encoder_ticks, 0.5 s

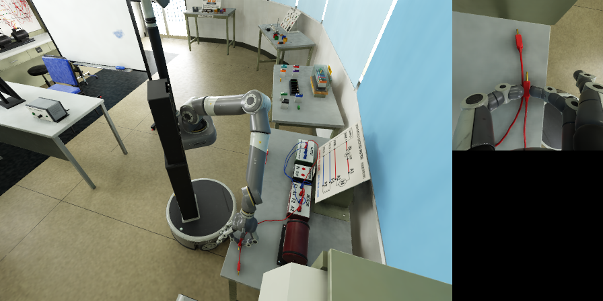R joints 40 64 -45 100 -125 -29 -67, 140 -608 30, -26 -28 -92, -85 52 8, 8, tips 0 -19 158, 30 97 175, 0 13 160, -30 98 175. Torso joints 814. Base. Camera -4 -1007 1062, 16 70 -70, 97 -25 -3
2505,2772,1534,3181,630,1721,1282,8,0,-19,158,30,97,175,0,13,160,-30,98,175,814,0,0,2048

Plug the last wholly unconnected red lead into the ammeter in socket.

2460,2709,1496,3185,600,1573,1412,0,0,-11,154,30,95,176,0,0,153,-30,95,177,813,0,0,2048
